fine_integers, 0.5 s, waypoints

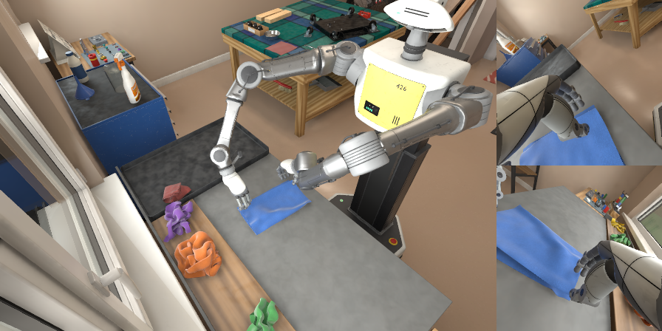R 656 -221 64, -1 1 -100, 7 100 1, 35, tips 14 25 134, 25 76 136, 6 77 135, -11 77 132. L 412 -185 62, 0 0 -100, 6 100 0, 36, tips 14 -25 134, 25 -77 135, 7 -77 135, -12 -77 131. Base. Camera 1027 448 1061, -37 -59 -72, -81 59 -7
65593,-22128,6399,-1023,-31335,-89,3521,1440,2511,13391,2526,7633,13565,619,7671,13507,-1116,7682,13166,41165,-18462,6245,-940,-31380,-57,3583,1430,-2459,13406,2504,-7669,13513,657,-7655,13501,-1163,-7727,13106,0,0,0

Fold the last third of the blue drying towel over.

65586,-21731,1912,-1255,-31342,-84,3527,1468,2535,13395,2524,7589,13563,617,7628,13504,-1114,7639,13163,40987,-19078,1904,-1217,-31450,63,3571,1458,-2432,13410,2500,-7613,13509,654,-7662,13498,-1160,-7733,13102,-3,-1,2
